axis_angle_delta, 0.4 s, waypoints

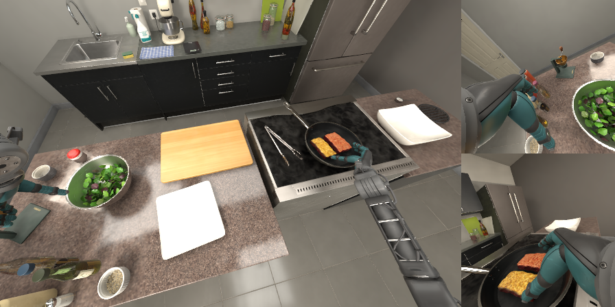R 579 -539 175, 77 18 -61, 39 -89 22, 96, tips 15 -11 123, 21 105 124, 4 106 125, -12 105 122. L 353 502 351, 2 -1 -100, 43 -90 1, 96, tips 15 12 123, 21 -106 124, 4 -106 125, -13 -107 122. Base. Head -3 58. Camera 228 -3 764, 52 -2 -85, -4 -100 0

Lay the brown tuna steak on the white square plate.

right position: 5.9 2.1 -4.2; rotation: 0.04 0.32 -0.95 0.8; gripper: 8.1; thumb: 0.0 0.9 0.1; index: 0.0 -1.0 0.1; middle: 0.0 -1.2 0.0; ring: 0.0 -1.0 0.0
left position: 0.0 0.0 0.0
base: 0.0 0.0 0.0
